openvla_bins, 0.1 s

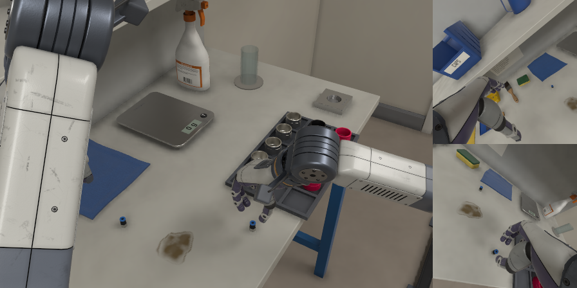R 72 128 858, 2 77 64, -71 -44 55, 32, tips 15 24 124, 24 71 125, 6 71 125, -10 40 66, -22 39 59. L -199 14 524, 2 77 64, 84 33 -43, 96, tips 15 12 123, 21 -106 124, 4 -106 125, -13 -107 122, -28 -104 102. Camera 709, -2 -77 -64

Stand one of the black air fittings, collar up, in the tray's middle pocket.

128 130 130 128 128 128 96 128 128 128 128 128 128 128 128 128 128 128 128 128 128 128 128 128 128 128 128 128 255 128 128 128 128 128 128 128 128 128 128 128 128 128 128 128
